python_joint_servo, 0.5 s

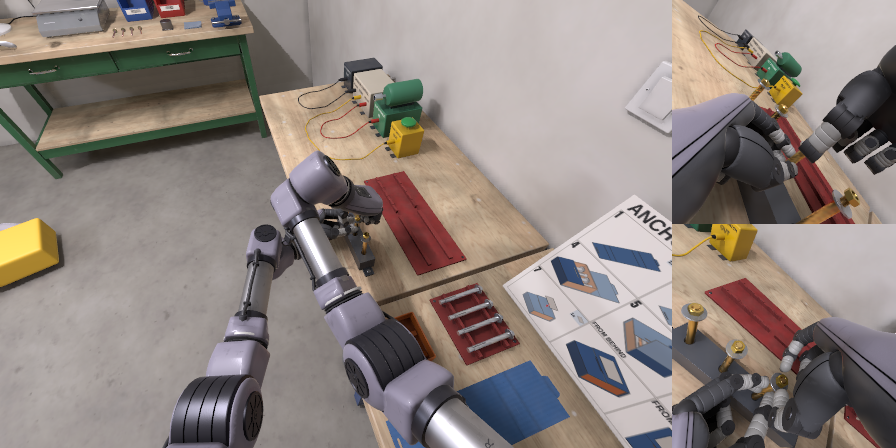R joints 54 -18 50 -49 -103 81, 656 -192 898, 0 0 -100, 20 -98 0, 11, tips 16 28 108, 22 64 110, 5 44 73, -11 40 65, -27 38 59. L joints 52 -19 32 72 -51 -4, 662 -182 871, -24 -96 -16, -97 25 0, 4, tips 15 -38 124, 21 -57 125, 5 -56 125, -12 -42 58, -27 -39 53. Torso joints 350. Base. Head -16 52. Camera 233 -20 1457, 60 -17 -78, -27 -96 0
right.servo_j([0.940, -0.321, 0.877, -0.855, -1.790, 1.418])
right.gripper.move(0.011)
right.move_thumb(0.016, 0.028, 0.108)
right.move_index(0.022, 0.064, 0.110)
right.move_middle(0.005, 0.044, 0.073)
right.move_ring(-0.011, 0.040, 0.065)
right.move_little(-0.027, 0.038, 0.059)
left.servo_j([0.916, -0.328, 0.567, 1.257, -0.890, -0.071])
left.gripper.move(0.004)
left.move_thumb(0.015, -0.038, 0.124)
left.move_index(0.021, -0.057, 0.125)
left.move_middle(0.005, -0.056, 0.125)
left.move_ring(-0.012, -0.042, 0.058)
left.move_little(-0.027, -0.039, 0.053)
torso.move(0.350)
base.move(0.000, 0.000, 0.000)
head.move(-0.273, 0.902)

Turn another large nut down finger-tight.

right.servo_j([0.716, -0.264, 1.408, -0.483, -1.529, 0.359])
right.gripper.move(0.010)
right.move_middle(0.005, 0.043, 0.074)
right.move_ring(-0.012, 0.040, 0.066)
left.servo_j([0.915, -0.334, 0.563, 1.257, -0.885, -0.073])
left.gripper.move(0.000)
left.move_thumb(0.016, -0.050, 0.121)
left.move_index(0.021, -0.051, 0.123)
left.move_middle(0.005, -0.049, 0.122)
left.move_little(-0.027, -0.040, 0.052)
